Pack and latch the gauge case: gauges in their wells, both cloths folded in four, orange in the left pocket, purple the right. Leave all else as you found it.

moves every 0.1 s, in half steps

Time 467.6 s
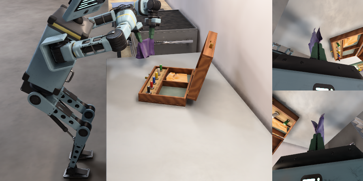C528 R503653713533594506435518574002e469624638 L520653728489594468564482426002e469624793

R524488485491478493500 L514488500491476493500e492494527
R524488487493478493500e495490489 L514488500493478493500e495502522
R524488487493478493500 L512490500493480493500
R526488486493480491500 L512488498493480491500
R526492488493480491500 L512492498495480491500
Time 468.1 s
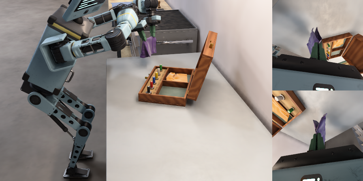C528 R510650710539592507423528558002e468623635 L523650728504592460577472442002e468624799

R526490488495480491500 L514488498495478491500
R526488489495480493500 L514488498495480493500
R526490489495480493500 L512490498495480493500
R528490488495480491500 L514490498495480491500
R528492488495480489500 L513492496495480489500
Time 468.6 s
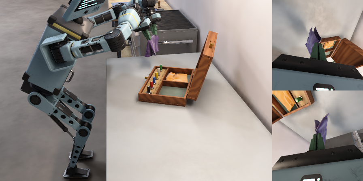C528 R517647707544589511416536541002e468623632 L527647727518589458584463459002e466623803

R528492488495480489500 L513492496495480489500
R528492490497480492500 L515492496497480490500
R530492490497480492500 L515492496497480492500
R530494488495480489500 L515494494497480492500
R530494488498480488500 L515496494497480490500
